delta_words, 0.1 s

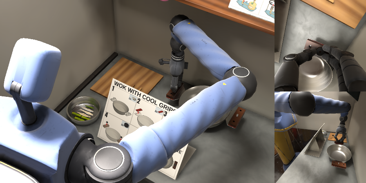R 164 1428 1374, 0 100 -1, 23 1 97, 17, tips 0 -24 177, 15 16 178, -15 16 178. Base. Camera 1549, -1 73 68, 100 1 0

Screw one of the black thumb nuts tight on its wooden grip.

R down 1 cw 17 close 15t500506498i500496498m500496498 B500500500
